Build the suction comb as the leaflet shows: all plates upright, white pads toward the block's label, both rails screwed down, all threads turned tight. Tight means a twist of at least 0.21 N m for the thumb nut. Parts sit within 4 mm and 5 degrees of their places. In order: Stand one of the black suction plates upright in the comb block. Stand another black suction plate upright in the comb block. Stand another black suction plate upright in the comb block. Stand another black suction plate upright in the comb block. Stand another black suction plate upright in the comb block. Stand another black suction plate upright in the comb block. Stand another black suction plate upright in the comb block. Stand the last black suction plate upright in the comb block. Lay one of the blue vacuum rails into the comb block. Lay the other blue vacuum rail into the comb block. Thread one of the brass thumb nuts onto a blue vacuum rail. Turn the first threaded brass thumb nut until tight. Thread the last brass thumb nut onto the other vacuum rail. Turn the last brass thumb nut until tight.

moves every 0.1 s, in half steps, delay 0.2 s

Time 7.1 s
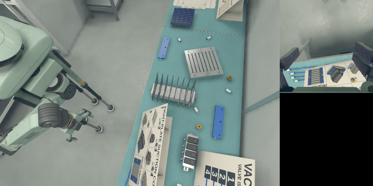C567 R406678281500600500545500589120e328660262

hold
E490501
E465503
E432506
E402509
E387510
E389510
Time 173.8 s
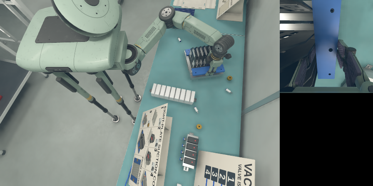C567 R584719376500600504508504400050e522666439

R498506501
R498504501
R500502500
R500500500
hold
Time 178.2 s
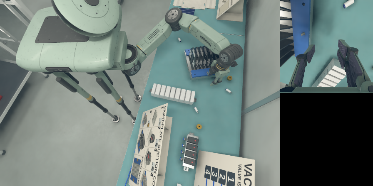C567 R582708352499600504526504403055e530658424

R475492428497466499500
R476494426498466501500e525508455
R475496424498464501500e528514452
R476500426497464499500
R477502428499464498500
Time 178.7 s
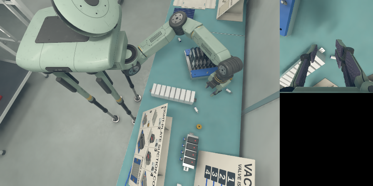C567 R576706333499600502556502417044e535656413

R474506426499464498500e518500447
R475510428497464499500e525522449
R474514433497464499500
R473516435498464501500
R474520437500464500500
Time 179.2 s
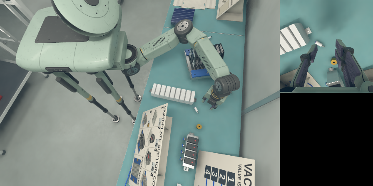C567 R569708313500600500580501440044e541657399

R476526436499466498500
R476534438499478498500
R477538440e511522454
R480544448498498501500
R483550457
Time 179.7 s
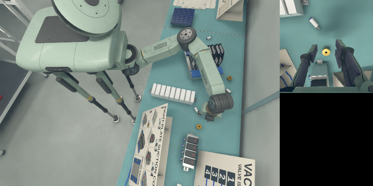C567 R564714298500600501593500463044e543657386

R486548471
R490542482
R494532489
R497522492
hold
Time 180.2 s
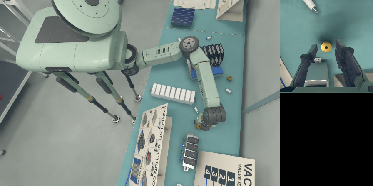C567 R559727288500600500593500464044e545664377

R500504500
hold
hold
R500504500500500500496
R500508500500500500491
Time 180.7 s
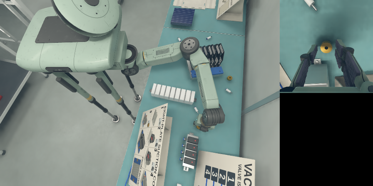C567 R559729287500600500593500464044e546665377

R501510502
R501510502
hold
hold
R500498500500500500465
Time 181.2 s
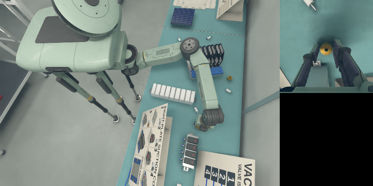C567 R559731287500600500593500464035e546666377

hold
R500500500
hold
hold
hold
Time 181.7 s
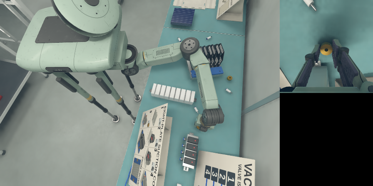C567 R559731287500600500593500464029e546666377

hold
hold
R500494500
R498486501
R500472500
R501464504
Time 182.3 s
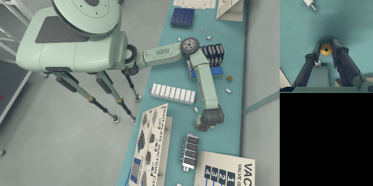C567 R559731287500600500593500464028e546666377

R506456511
R507454521
R514452533500498500500
R520456546500496500500
R525458559500486500500
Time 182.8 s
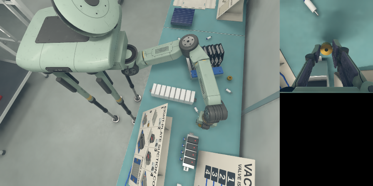C567 R560722289500600500593500463028e545661379

R528462573501474502500
R530468581501470502500
R534474586502470499500
R532480592502470499500e480490571
R530484593501470502500
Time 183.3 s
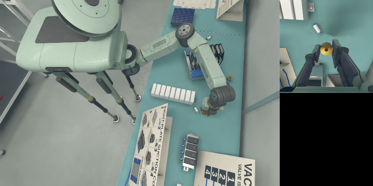C567 R566711304500600499597500476028e541655393

R532490597501470502500
R532496599500470500500
R531498595500472500500
R530500591502474499500
R526504586502474499500
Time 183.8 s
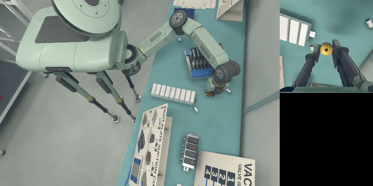C567 R575707332500600499600500507028e534653413

R523508585502474499500e473508550
R520510582501474502500
R519512578501476502500
R515514567500484500500
R511516562502492499500
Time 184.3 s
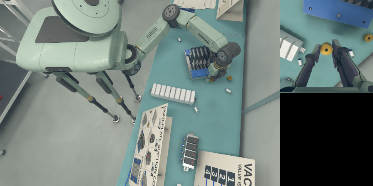C567 R581708356500600500595500531028e526654427

R508516552
R504518543
R502516531500500500500
R499512522
hold
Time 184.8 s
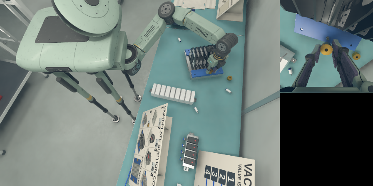C567 R584712370500600500592500538028e520656435

hold
hold
R498502501
R496506501
R498508501
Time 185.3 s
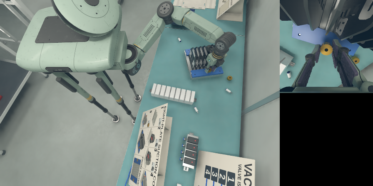C567 R584714374500600500592500538028e519657437

R500508500
R500508500
R499508498
R500506500
R500504500
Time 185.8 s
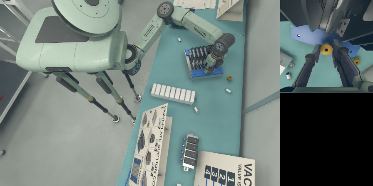C567 R584716374500600500592500538028e519657437

hold
hold
R500500500
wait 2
R500502500
R501504502
R501506502
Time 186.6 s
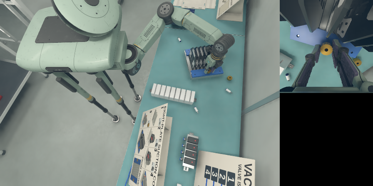C567 R584717374500600500592500538028e519658437

R500506500
hold
hold
R503504501500546500500
R503504501500592500500
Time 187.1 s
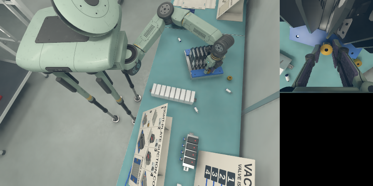C567 R583718374500600500592500538028e519658438

R501504502500610500500e510538509
R500504500500614500500
R500504500500614500500
R498504501500616500500
R498504501500614500500
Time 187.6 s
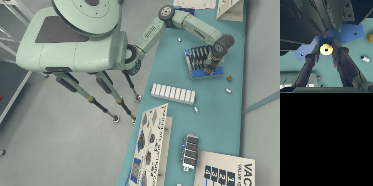C567 R584718374500600500590500457028e521665439

R498504501500616500500
R498504501500614500500
R498504501500614500500
R499504503501616502500
R497504503501614502500e498500501
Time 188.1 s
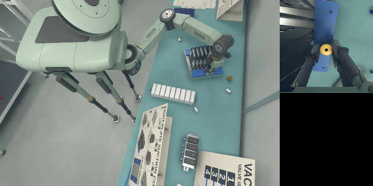C567 R584718374501600500508500400028e523671440

R497504503501612502500
R497504503501614502500
R497504503501616502500e503510501
R499502503500614500500e496488501
R499504503500614500500
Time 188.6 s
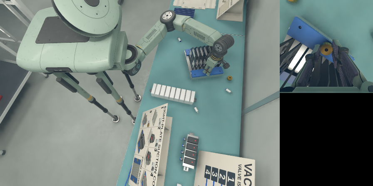C567 R584718374500600500418500443028e524674440

R499504503502606499500
R499504503502568499500
hold
hold
hold
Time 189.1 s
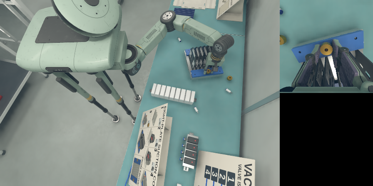C567 R583718374500600499402500521028e524674440

R499504504500500500514
R499504504500500500509
hold
hold
R501494496
R502484493
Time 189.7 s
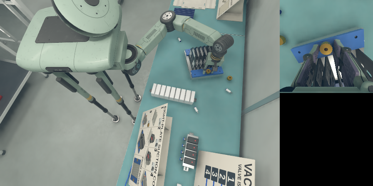C567 R583719374500600499402500521038e523675440

R500482494500476500500
R499488498500432500500
R500496500501400502500
R500498500501388502500
R500500500500386500500
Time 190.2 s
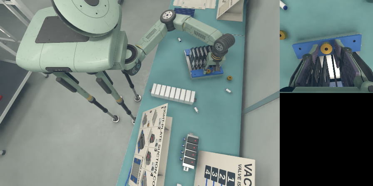C567 R583716373500600499400500508038e524672439

R500500500500388500500
R498500501500386500500
R498498501500384500500
R500498500500384500500
R500500500500388500500e495484498
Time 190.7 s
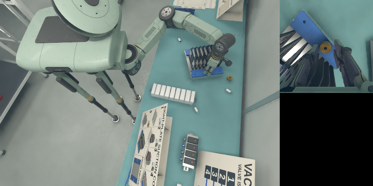C567 R583716373500600500450500414038e522664438

R500500500500390500500e500502500
R500500500500390500500
R502500499500388500500e502502499
R500500500500388500500e503504501
R500502500500388500500
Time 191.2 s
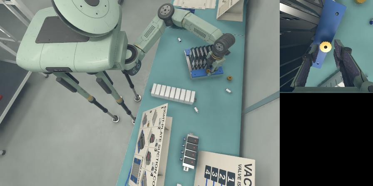C567 R583716373500600500550500413038e520660438

R500500500500386500500e500502500
R500500500500384500500
R501502502500388500500e495486498
R499502503500412500500
R498506505500458500500
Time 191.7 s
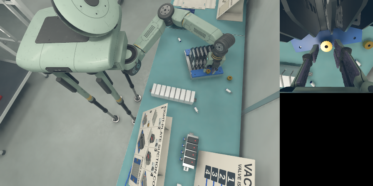C567 R584716373500600500600500500038e520660437

R500512506
R499514504
R499512503
R500506500
hold
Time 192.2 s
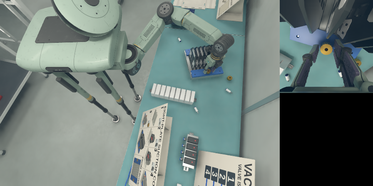C567 R583718374500600500592500539038e519658438

R500500500500500500463
R500500500
hold
hold
hold
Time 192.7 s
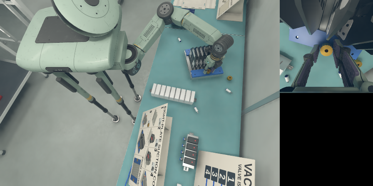C567 R583719374500600500592500539031e519658438

hold
R500500500500508500500
R500500500500546500500
R500500500500588500500
R499500498500608500500
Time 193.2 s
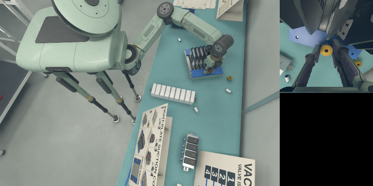C567 R583719374500600500593500537028e519658438

R499500498500614500500
R499500498498614501500
R499500498498614501500e510536505
R497500499500614500500
R497500499500612500500
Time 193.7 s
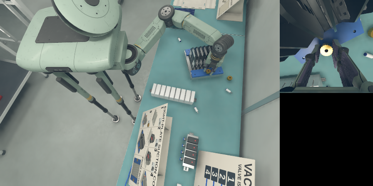C567 R584719374500600500585500448028e521665439

R496500499501612502500
R496498499501616502500
R496498501501614502500
R496498501501614502500e500500500
R496498501501614502500
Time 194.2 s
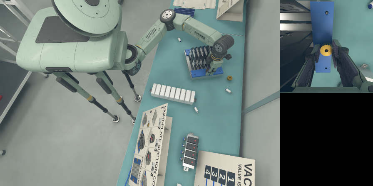C567 R584719374501600500508500400028e523672440

R495498504501612502500
R495498504500614500500
R497498503502614499500e496486501
R498498505503610501500
R498498505502604499500
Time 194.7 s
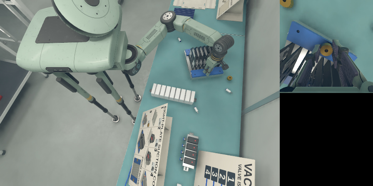C567 R584719373501600499412500453028e524675440

R500498506502568499500
R500498506502526499500
hold
hold
R500498506502498499514
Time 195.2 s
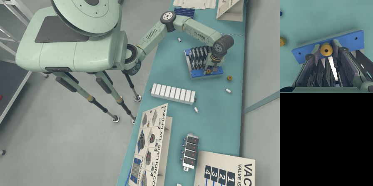C567 R583719373500600499402500522028e524675440

R500498506502498499509
hold
hold
R501498497
R501488496
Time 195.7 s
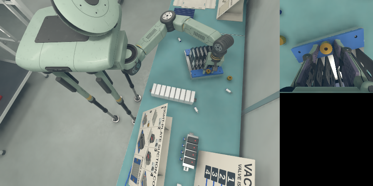C567 R583719374500600499402500521038e524675440

R501480496500492500500
R501484497500454500500
R500494500500412500500
R500500500500392500500
R500500500500386500500
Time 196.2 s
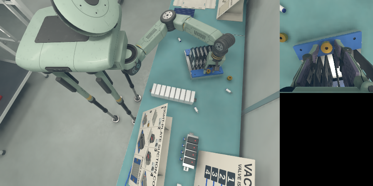C567 R584716373500600500400500507038e524672439

R500498500500388500500
R500500500500386500500
R500500500500386500500e489466493
R499500498498386501500
R499498498500386500500
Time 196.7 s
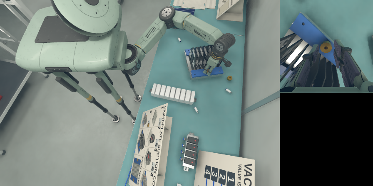C567 R584716373500600500433500426038e522665439

R500498500500388500500e500496500
R498500501500388500500
R500504500500386500500e501504502
R500500500500386500500e501506502
R500500500500390500500
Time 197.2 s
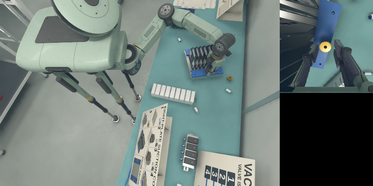C567 R584716373500600500540500409038e520660438

R500500500500386500500e500502500
R500500500500388500500e501504502
R500500500500388500500
R500500500500396500500
R499504503500432500500
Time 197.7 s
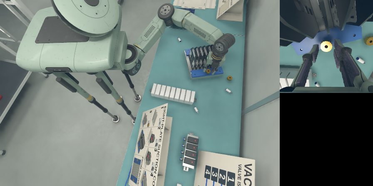C567 R584716373500600500599500489038e520660438

R500510506500474500500
R501514504
R501514502
R500510500
hold
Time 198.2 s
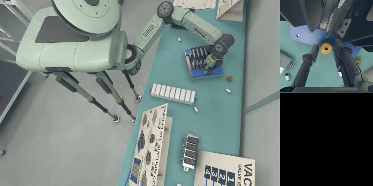C567 R584718374500600500592500539038e519657437

hold
hold
R500500500500500500496
hold
hold
hold
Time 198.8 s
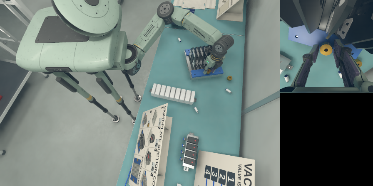C567 R584719374500600500592500539035e519657437

R500498500500500500467
hold
hold
hold
hold
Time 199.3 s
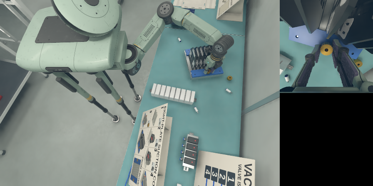C567 R583719374500600500592500539029e519657437

hold
R502500499500524500500
R500500500500568500500
R500498500500602500500
R500498500500612500500e510538509
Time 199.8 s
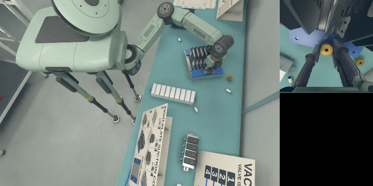C567 R583719374500600500597500526028e519658437

R500498500498614501500
R499498498498614501500
R499498498500612500500
R499498498500610500500
R499498498500614500500
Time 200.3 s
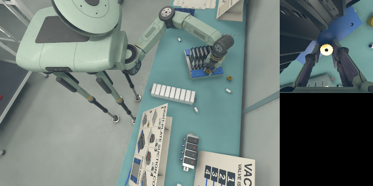C567 R584719374500600500578500438028e522666439

R499498498500616500500
R499498498500616500500
R497498499500614500500
R497500499500614500500e500504500
R497498499500612500500e498494501
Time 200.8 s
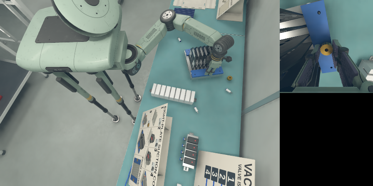C567 R584719374500600500476500403028e523672440

R498498501500612500500
R498500501500614500500
R498498501500612500500e497492499
R498498501500612500500
R498498501500588500500
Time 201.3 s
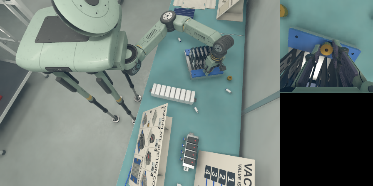C567 R584719374500600500408500462028e524674440

R498498501500546500500
hold
hold
R498498501500498500514
R498498501500498500509
